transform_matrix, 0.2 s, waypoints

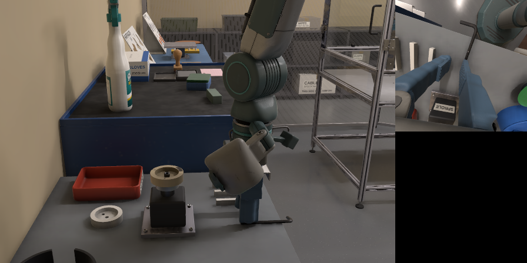R 380 -274 17, 0 0 -100, -24 97 0, 22. Camera 354 342 392, 17 -92 -34, -98 -18 0
matrix: -0.970 -0.242 0.003 0.380 -0.242 0.970 -0.003 -0.274 -0.002 -0.004 -1.000 0.017; gripper: 0.022

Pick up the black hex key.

matrix: -0.989 -0.148 -0.006 0.377 -0.148 0.989 -0.012 -0.275 0.007 -0.011 -1.000 0.027
